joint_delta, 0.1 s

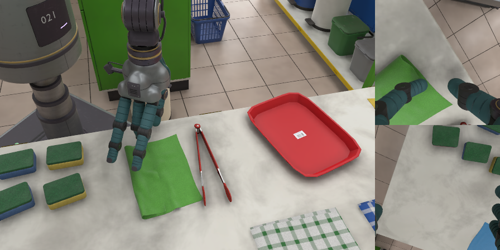R joints 43 26 3 97 -23 46 -96, 522 -663 276, 0 0 -100, 34 94 0, 202, tips 0 -119 232, 37 116 235, 0 116 235, -37 116 235. L joints -16 68 4 96 -47 28 -17, 633 -111 44, 2 -6 -100, -20 98 -7, 37, tips 0 34 232, 37 -160 210, 0 -31 235, -37 -164 207. Torso joints 237. Camera 1102 -657 797, -37 58 -72, 85 53 0

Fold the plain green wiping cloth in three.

R500501500499500500500500t500500500i500500500m500500500r500500500 L510491520481512543469501t500500500i500495495m500499499r500500501
